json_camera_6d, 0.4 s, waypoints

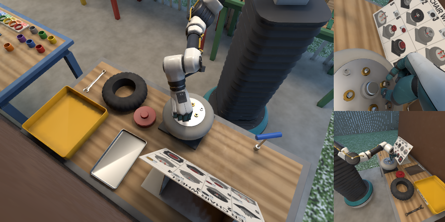R 73 19 863, 1 51 86, 28 82 -49, 9, tips 14 30 125, 15 64 126, 7 44 74, -10 41 66, -22 39 60. Base. Camera 887, -1 -51 -86
{"arm": {"position": [0.073, 0.019, 0.863], "rotation": [0.959, -0.250, 0.132, 0.282, 0.822, -0.494], "gripper": 0.009, "thumb": [0.014, 0.030, 0.125], "index": [0.015, 0.064, 0.126], "middle": [0.007, 0.044, 0.074], "ring": [-0.010, 0.041, 0.066], "little": [-0.022, 0.039, 0.060]}, "base": [0.000, 0.000, 0.000]}

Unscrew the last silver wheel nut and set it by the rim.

{"arm": {"position": [0.073, 0.019, 0.863], "rotation": [0.959, -0.249, 0.133, 0.283, 0.822, -0.494], "gripper": 0.000, "thumb": [0.015, 0.036, 0.125], "index": [0.016, 0.058, 0.126], "middle": [0.007, 0.044, 0.074], "ring": [-0.010, 0.041, 0.066], "little": [-0.021, 0.039, 0.059]}, "base": [0.000, 0.000, 0.000]}
